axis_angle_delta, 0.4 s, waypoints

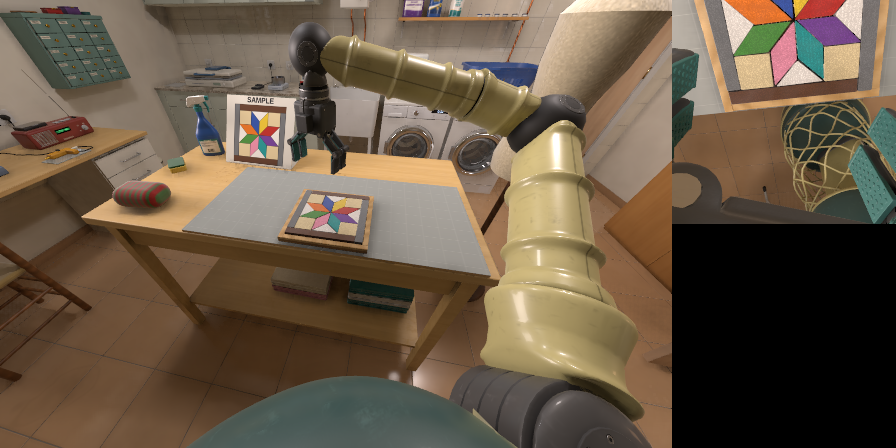R 646 -194 1091, 0 0 -100, -83 -55 0, 112. Base. Head -22 41. Camera 128 -32 1358, 70 -28 -66, -38 -93 0

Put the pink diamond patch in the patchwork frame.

done
